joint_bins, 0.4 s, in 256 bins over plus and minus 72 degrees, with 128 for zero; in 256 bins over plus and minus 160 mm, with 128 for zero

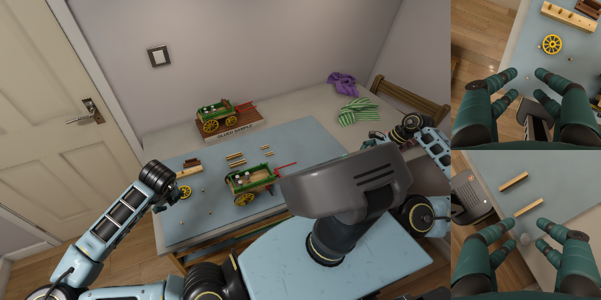R joints 132 115 -123 101 -81 90 -158, 352 -490 878, 21 37 -91, 87 -50 0, 29, tips 19 -23 131, 19 23 131, -19 23 131, -19 -23 131. L joints 129 80 -113 135 -94 91 -17, 402 298 986, 32 12 -94, 34 -94 0, 23, tips 19 20 131, 19 -20 131, -19 -20 131, -19 20 131. Torso joints 625. Base. Camera -38 188 1629, 66 -16 -74, -33 -94 -8

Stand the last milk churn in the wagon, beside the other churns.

126 129 126 129 127 124 128 68 128 128 128 128 128 128 128 128 128 128 128 128 128 128 128 128 128 128 128 54 128 128 128 128 128 128 128 128 128 128 128 128 128 128 128 128
